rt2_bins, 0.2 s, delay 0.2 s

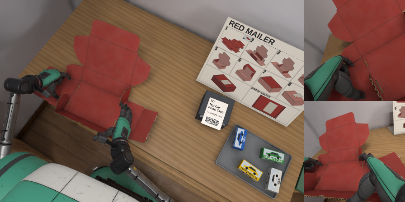R 353 174 60, 8 78 -62, 99 -16 -6, 96, tips 15 -36 106, 21 129 107, 4 130 108, -12 131 105, -31 125 83. L 406 427 16, 0 -16 -99, -100 -4 1, 57, tips 15 2 125, 15 -96 125, 6 -44 74, -10 -40 66, -21 -39 60. Base. Camera 200 -77 960, 31 13 -94, 43 -90 2

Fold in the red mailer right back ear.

0 131 126 131 125 139 128 0 128 128 128 128 128 127 128 128 128 128 128 128 128 128 128 128 128 128 128 128 128 143 128 128 128 128 128 128 128 128 128 128 128 128 128 128 128 128 128 128
